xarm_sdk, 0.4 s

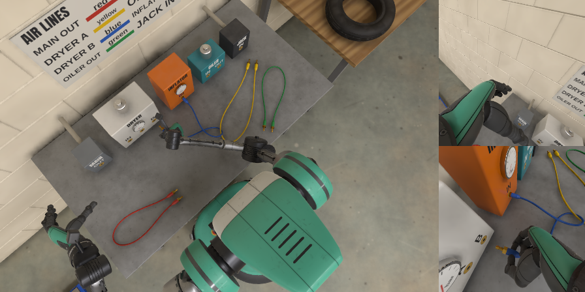R 562 -1 54, 44 45 -78, 8 -88 -46, 1, tips 18 35 106, 19 58 108, 7 45 63, -10 42 56, -22 42 51. L 421 360 490, 62 -47 -62, -59 -80 1, 96, tips 15 12 123, 21 -106 124, 4 -106 125, -13 -107 122, -28 -104 102. Base. Camera 119 87 1347, 17 -17 -97, -68 -74 1
right.set_servo_cartesian([561.7, -1.0, 54.4, -149.2, -25.3, -9.1])
right.set_gripper_position(9)
right.move_thumb(17.6, 35.0, 105.6)
right.move_index(18.7, 57.5, 107.7)
right.move_middle(6.6, 44.6, 63.1)
right.move_ring(-10.4, 42.2, 55.8)
right.move_little(-22.1, 41.9, 50.6)
left.set_servo_cartesian([421.1, 360.0, 490.3, 178.7, -51.5, -35.5])
left.set_gripper_position(850)
left.move_thumb(15.0, 12.0, 123.1)
left.move_index(21.1, -105.6, 124.2)
left.move_middle(4.0, -106.2, 125.3)
left.move_ring(-12.6, -106.9, 121.5)
left.move_little(-28.1, -104.4, 102.2)
base.move(0.0, 0.0, 0.0)

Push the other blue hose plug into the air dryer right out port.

right.set_servo_cartesian([580.2, -0.7, 37.3, -148.2, -24.9, -13.3])
right.set_gripper_position(0)
right.move_thumb(21.0, 56.9, 91.4)
right.move_index(23.4, 34.6, 91.5)
right.move_ring(-10.6, 42.4, 55.7)
right.move_little(-21.7, 41.9, 50.4)
left.set_servo_cartesian([421.1, 359.7, 490.1, 178.7, -51.5, -35.5])
base.move(0.1, 0.0, 0.0)
